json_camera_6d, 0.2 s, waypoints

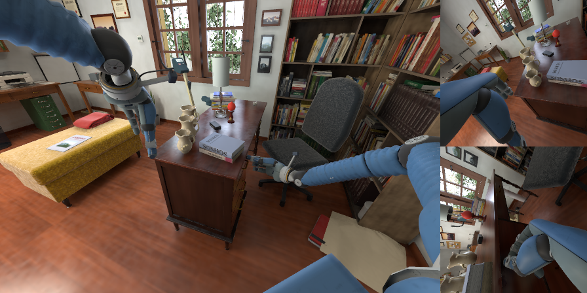R 178 82 1002, -95 -19 24, 25 0 97, 0, tips 43 65 197, 37 88 197, 10 51 133, -16 44 126. L -254 -28 596, 0 85 53, 38 49 -79, 154, tips 26 17 196, 37 -167 198, 7 -168 200, -22 -169 194. Camera 731, 0 -85 -53
{"right": {"position": [0.178, 0.082, 1.002], "rotation": [0.182, -0.982, -0.048, 0.248, -0.001, 0.969], "gripper": 0.000, "thumb": [0.043, 0.065, 0.197], "index": [0.037, 0.088, 0.197], "middle": [0.010, 0.051, 0.133], "ring": [-0.016, 0.044, 0.126]}, "left": {"position": [-0.254, -0.028, 0.596], "rotation": [0.923, -0.202, 0.327, 0.385, 0.485, -0.785], "gripper": 0.154, "thumb": [0.026, 0.017, 0.196], "index": [0.037, -0.167, 0.198], "middle": [0.007, -0.168, 0.200], "ring": [-0.022, -0.169, 0.194]}}

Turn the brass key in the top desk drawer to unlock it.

{"right": {"position": [0.178, 0.082, 1.000], "rotation": [0.240, -0.955, 0.176, 0.193, 0.224, 0.955], "gripper": 0.000, "thumb": [0.045, 0.085, 0.189], "index": [0.037, 0.077, 0.193], "middle": [0.010, 0.051, 0.134], "ring": [-0.016, 0.044, 0.127]}, "left": {"position": [-0.253, -0.028, 0.596], "rotation": [0.923, -0.203, 0.327, 0.385, 0.487, -0.784], "gripper": 0.154, "thumb": [0.026, 0.017, 0.196], "index": [0.037, -0.167, 0.198], "middle": [0.007, -0.168, 0.200], "ring": [-0.022, -0.169, 0.194]}}
